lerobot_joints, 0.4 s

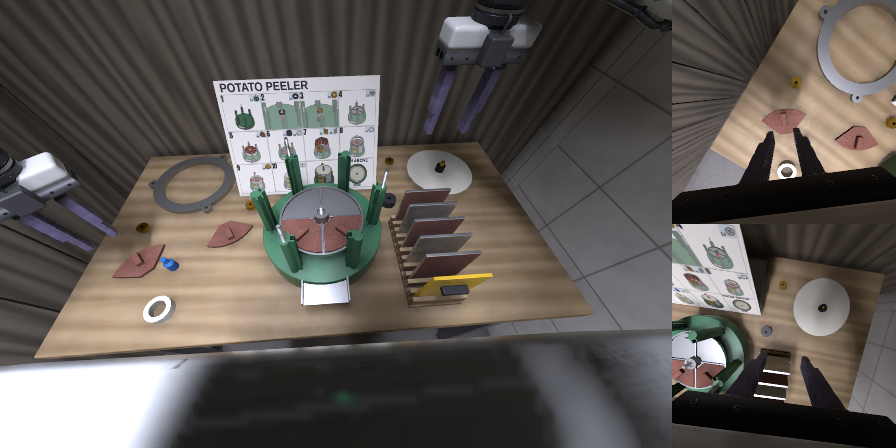R joints 105 36 -92 71 -81 100 -146, 555 -253 258, 0 0 -100, 2 -100 0, 62. L joints 96 82 -98 99 91 -88 60, 403 476 130, -1 0 -100, 69 -73 0, 35. Torso joints 331. Base. Head -3 56. Camera 141 -4 528, 56 -3 -83, -5 -100 0
{"right_j1.pos": 104.9, "right_j2.pos": 36.3, "right_j3.pos": -92.4, "right_j4.pos": 71.1, "right_j5.pos": -80.6, "right_j6.pos": 99.8, "right_j7.pos": -145.7, "right_grip.pos": 48, "left_j1.pos": 96.3, "left_j2.pos": 82.0, "left_j3.pos": -98.2, "left_j4.pos": 99.0, "left_j5.pos": 90.9, "left_j6.pos": -88.3, "left_j7.pos": 60.3, "left_grip.pos": 27, "t1.pos": 330.7, "forward.pos": 0.0, "left.pos": 0.0, "turn_left.pos": 0.0, "pan.pos": -3.0, "tilt.pos": 56.0}

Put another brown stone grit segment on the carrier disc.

{"right_j1.pos": 104.9, "right_j2.pos": 36.3, "right_j3.pos": -92.3, "right_j4.pos": 71.1, "right_j5.pos": -80.6, "right_j6.pos": 99.9, "right_j7.pos": -145.7, "right_grip.pos": 48, "left_j1.pos": 89.9, "left_j2.pos": 80.7, "left_j3.pos": -104.6, "left_j4.pos": 97.9, "left_j5.pos": 87.9, "left_j6.pos": -75.4, "left_j7.pos": 60.9, "left_grip.pos": 27, "t1.pos": 330.4, "forward.pos": -0.1, "left.pos": 0.0, "turn_left.pos": 0.0, "pan.pos": -2.9, "tilt.pos": 55.9}
